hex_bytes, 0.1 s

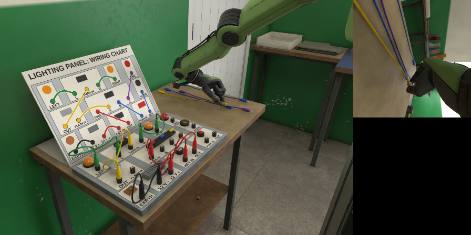R 190 471 1033, 56 69 -46, 64 -1 77, 1, tips 15 35 125, 16 57 127, 7 45 63, -10 43 55. Camera 1332, 0 47 88, 100 -1 0

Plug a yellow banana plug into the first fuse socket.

7E18027E1800800800FFF800800800800800800800800800800800800
